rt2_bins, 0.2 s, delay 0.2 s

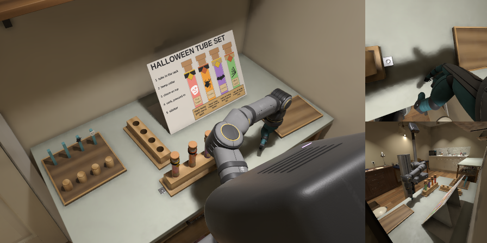R 339 -348 33, -37 59 -72, 38 -61 -70, 26, tips 13 16 90, 13 72 100, 5 37 58. Base. Camera -67 304 960, 55 -39 -74, -58 -82 0

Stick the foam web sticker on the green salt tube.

0 129 127 126 118 122 128 173 128 128 128 128 128 128 128 128 128 128 128 128
